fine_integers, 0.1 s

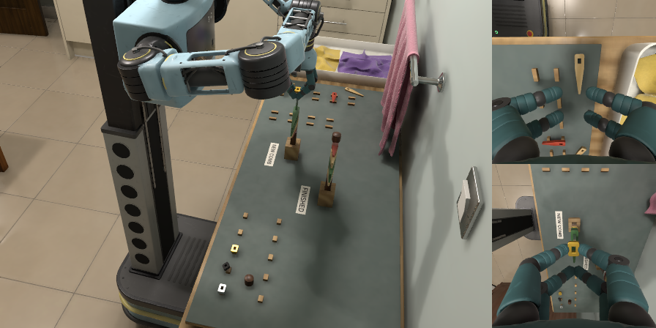R 362 56 252, 0 0 -100, 100 7 0, 10, tips 19 -14 130, 19 13 130, -19 6 127, -19 -5 128. L 274 456 57, 0 -1 -100, -4 100 -1, 27, tips 19 22 109, 19 -21 109, -19 -21 108, -19 21 109. Base. Camera 527 -1064 976, -20 73 -66, 96 27 2
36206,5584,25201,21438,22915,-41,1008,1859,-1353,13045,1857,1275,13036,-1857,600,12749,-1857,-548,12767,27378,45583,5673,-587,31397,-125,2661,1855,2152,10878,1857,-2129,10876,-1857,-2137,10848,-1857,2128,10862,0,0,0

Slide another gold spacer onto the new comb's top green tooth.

36182,5980,24985,21442,22933,56,0,1860,-200,12557,1857,-668,12074,-1857,-371,12269,-1857,446,12277,26933,46461,3588,-725,31428,-8,2693,1855,2200,10886,1857,-2155,10854,-1857,-2201,10840,-1857,2219,10852,-17,-14,-2
